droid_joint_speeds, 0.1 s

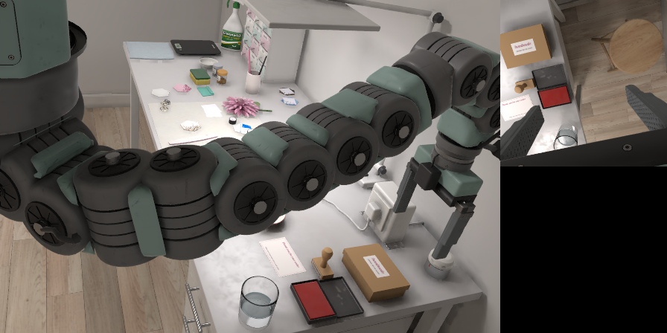R joints 44 35 -25 5 14 -39 11, 743 -54 334, 0 0 -100, 0 -100 0, 110. Torso joints 333. Base. Camera 178 -529 851, 34 76 -56, 94 -32 14

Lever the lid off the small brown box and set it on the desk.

[0.02, 0.00, -0.02, 0.00, 0.00, 0.00, 0.02, 0.00, -0.103, 0.000, 0.000, 0.00]
